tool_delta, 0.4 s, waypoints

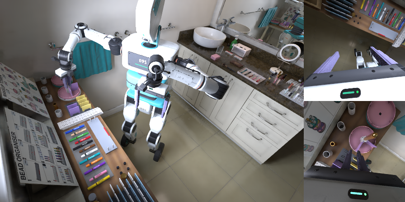R -517 813 964, -18 98 10, 46 0 89, 20. L 53 608 585, 0 100 0, -92 0 40, 128. Base. Camera 961, 7 68 73, 99 -10 0

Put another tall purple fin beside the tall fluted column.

R450457483515499433500 L500500500 B500500500
